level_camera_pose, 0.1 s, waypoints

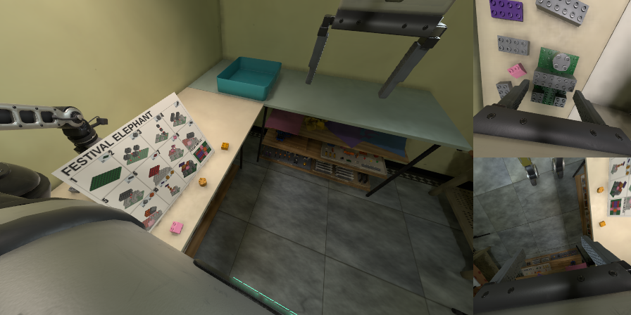R 193 127 279, 0 100 0, -91 0 42, 110. L -494 482 381, 0 100 0, 93 0 -37, 87. Base. Head 25 50. Camera 1346, 0 77 64, 100 0 0
R548532320500600500409500542110 L377621345500600500593500463087 B500500500 E500500

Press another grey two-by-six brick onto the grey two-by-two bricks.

L369619342500600500596500471050 E499497
